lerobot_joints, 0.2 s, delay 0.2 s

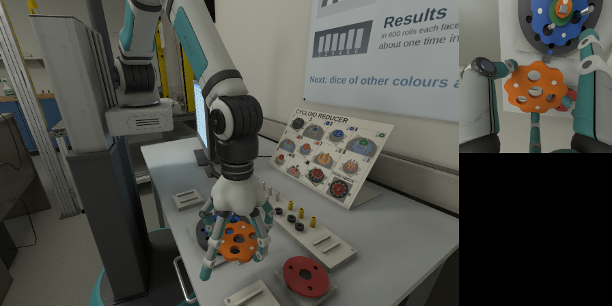R joints 68 44 99 0 37 -35, 266 -513 112, 0 -1 -100, 84 -55 1, 96, tips 0 -58 146, 99 -32 140, 33 44 146, -33 44 147, -100 -32 140. Torso joints 671. Base. Camera 162 -835 436, 25 90 -37, 96 -28 -3
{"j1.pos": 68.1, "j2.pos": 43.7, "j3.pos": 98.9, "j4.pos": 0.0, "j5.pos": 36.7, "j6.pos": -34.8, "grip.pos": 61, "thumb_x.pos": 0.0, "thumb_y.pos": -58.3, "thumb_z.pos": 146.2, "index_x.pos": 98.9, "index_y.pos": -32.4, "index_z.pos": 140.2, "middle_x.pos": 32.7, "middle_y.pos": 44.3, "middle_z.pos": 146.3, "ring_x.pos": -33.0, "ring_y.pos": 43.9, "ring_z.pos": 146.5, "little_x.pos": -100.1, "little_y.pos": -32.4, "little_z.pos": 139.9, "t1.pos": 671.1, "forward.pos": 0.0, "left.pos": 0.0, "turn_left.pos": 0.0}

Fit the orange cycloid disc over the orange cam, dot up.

{"j1.pos": 63.1, "j2.pos": 33.7, "j3.pos": 119.0, "j4.pos": -0.1, "j5.pos": 27.1, "j6.pos": -42.3, "grip.pos": 51, "thumb_x.pos": 0.0, "thumb_y.pos": -35.2, "thumb_z.pos": 141.8, "index_x.pos": 93.7, "index_y.pos": -30.4, "index_z.pos": 143.0, "middle_x.pos": 17.2, "middle_y.pos": 26.3, "middle_z.pos": 142.3, "ring_x.pos": -17.4, "ring_y.pos": 26.5, "ring_z.pos": 142.0, "little_x.pos": -99.7, "little_y.pos": -32.2, "little_z.pos": 140.5, "t1.pos": 671.1, "forward.pos": 0.1, "left.pos": 0.0, "turn_left.pos": 0.0}
